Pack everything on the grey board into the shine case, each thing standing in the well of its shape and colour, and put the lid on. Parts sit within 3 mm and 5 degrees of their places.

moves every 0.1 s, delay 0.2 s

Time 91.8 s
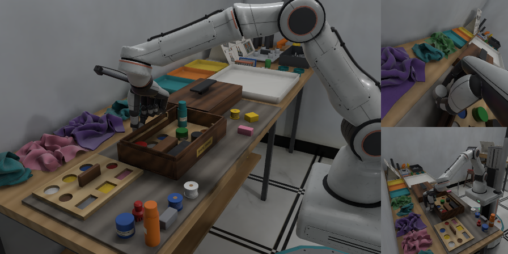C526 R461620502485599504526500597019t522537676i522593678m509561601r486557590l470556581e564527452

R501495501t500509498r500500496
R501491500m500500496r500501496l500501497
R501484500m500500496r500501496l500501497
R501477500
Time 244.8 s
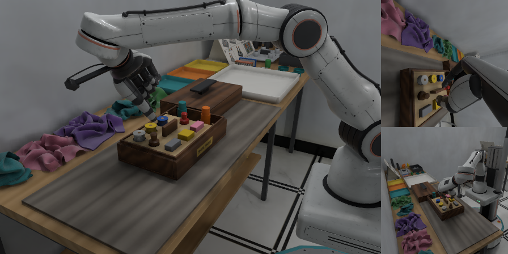C526 R476587467546588515473498596014t521541676i522592678m509561605r486557594l470555585e565526439

R521497544498490507500
R520497544498490507500t500497500i499504500
R521497544497490507500i500503500
R522497544497490507500
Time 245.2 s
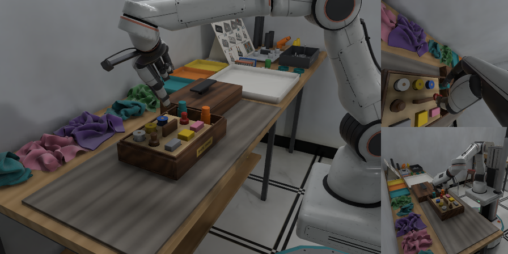C526 R484586486535592517459499591019t521538676i521594678m509562606r486557594l470555585e584515446

R522497544498490507500
R521497545498490507500t500497500i500503500
R521497546497490507500
R521498545496490507500
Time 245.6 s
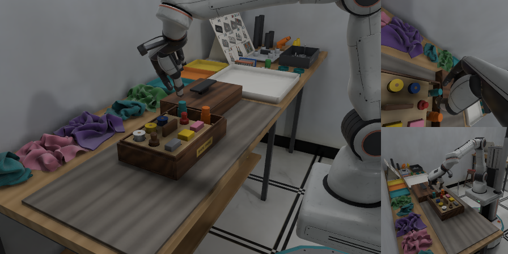C526 R493586508523596518444499583023t521535676i522597678m509562606r486557594l470555585e600510449

R521498544497490506500
R520497545497490506500t500496500i499504500
R520497546496490506500
R521498546496491506500
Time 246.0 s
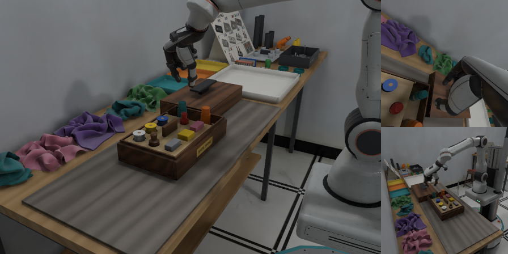C526 R499585525515598515433499575026t521533676i522600678m509562606r486557594l470555585e609509450

R521498546496491506500
R521498546496490505500t500496500i500504500
R521497546496490505500
R519500544496491505500
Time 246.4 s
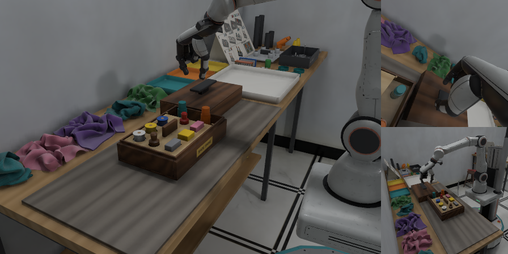C526 R508585547505600508422499562033t521529676i521604678m509562606r486557594l470555585e609509454

R518505541496492504500
R514514533497493503500
R508524519498496502500
R504530507
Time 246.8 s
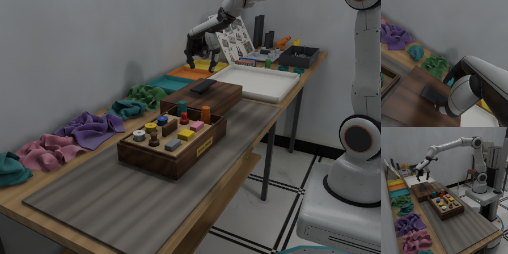C526 R515587564499600502414498551037t521526676i521607678m509562606r486557594l470555585e605511464

R501528501
R501522499
R501517499
R501512499
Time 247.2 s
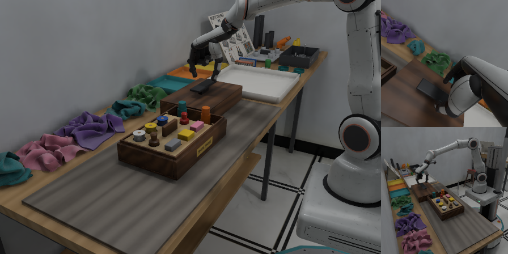C526 R515599567498600501414498550037t521526676i521607678m509562606r486557594l470555585e603512468

R500509499
R500506499
hold
hold
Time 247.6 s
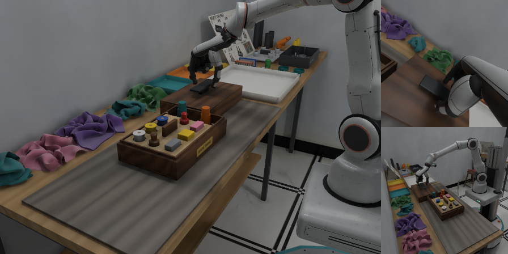C526 R515604567498600501414498550037t521526676i521607678m509562606r486557594l470555585e602513469

R501499500
hold
R501500500t500503500i500498500
R501501501t501507499i501494499m500500498r500500498l500501498
Rt500505500i500496500m500501500r500500501l500501500
R500500501t501504500i500496500m500500501r500500501
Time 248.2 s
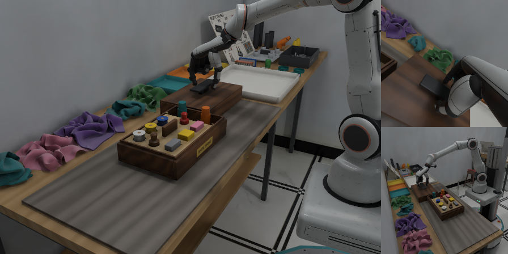C526 R516605567498600502414498550033t521529676i522605678m509562605r486557593l470555584e602513469

Rt500502501i499497501m500500501r500500501l500500501
Rt500503500i500496500
R501499499t500503500i500495500
Rt500504500i500494500
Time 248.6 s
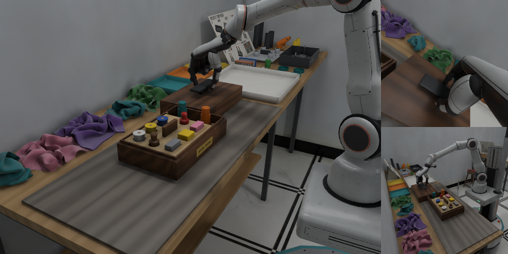C526 R515605567498600502414498550027t521533676i521601678m509562605r486557594l470556585e602513469

Ri500495500
Rt500502500
Rt501511498i502488497m500500497r500500497l500500497
Rt502520495i503479494m500499495r500500496l501500496
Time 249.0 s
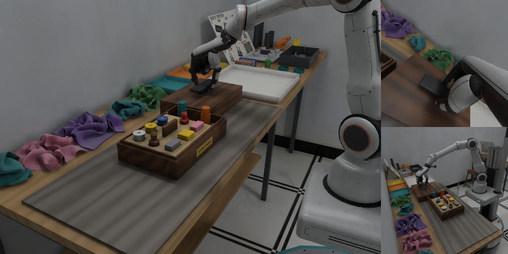C526 R515605567498600502414497550023t521535677i522597679m509562605r486557594l470556585e602513469

Rt502524493i503475492r500500496
Rm500500495r500500496l501501496
Rt502525494i503475493m500500495r500500496
Rt502525494r500501496l501501497
Rm500500496r500501496l500501497
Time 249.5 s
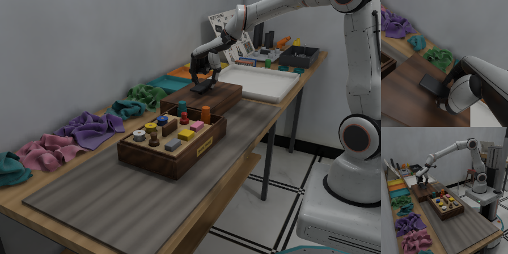C526 R515605567498600502414498550021t521536676i521595678m509561598r486557587l470557579e602513469

Rm500500496r500501496l500501497
hold
R501498499m500501496r499501497l500501497
R501496499
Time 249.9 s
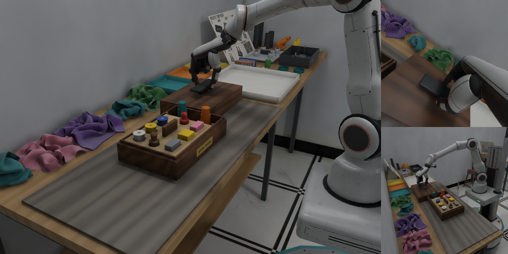C526 R515605567498600502414498550021t521537676i521596678m509561593r486558583l470558576e602513469

R501493500m500502498r499502498l500501498
R500490500
R500488499m500502499r500502498
R501488499
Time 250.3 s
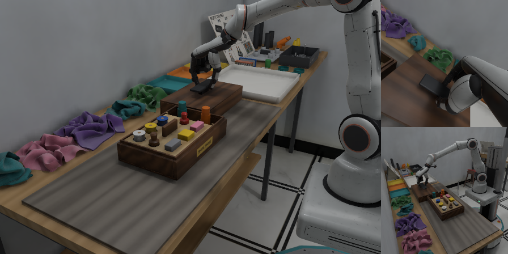C526 R515604567498600501414498550022t521537677i521596678m509563590r485559581l469559573e602513469

R501488500
R501490500
hold
hold
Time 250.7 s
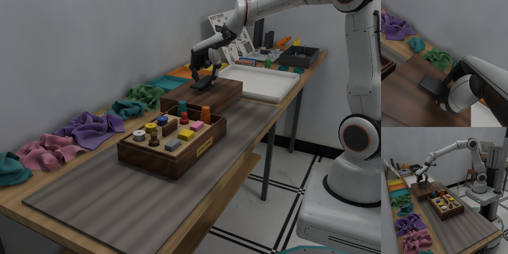C526 R515600567498600502414497550022t521537677i521596678m509564589r486560580l469559573e603513468

hold
R501495499
R501492499
R501488499
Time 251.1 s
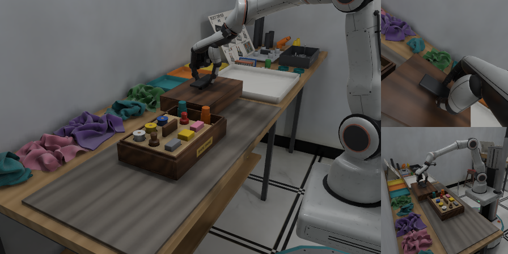C526 R516600567498600502414498550022t521537677i521596678m509564589r486560580l469559573e603513468

R501484499
R501480499
R501477499
R501474499
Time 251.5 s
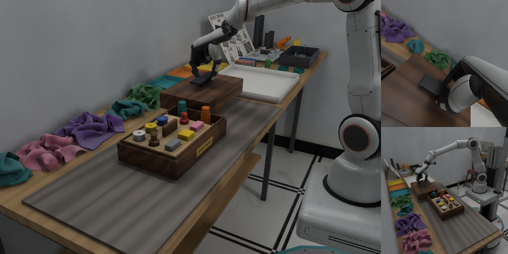C526 R516595567498600502414497550022t521537677i521596678m509564589r486560580l469559573e603512467

R501471499
R500469499
R500469498
R499470493
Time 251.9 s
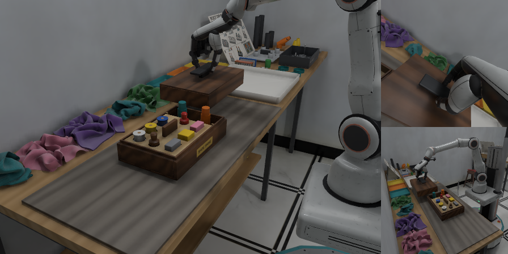C526 R516583567498600502414497550022t521537677i521596678m509564589r486560580l469559573e604512466

R497472487
R493480476
R490489466
R489495461
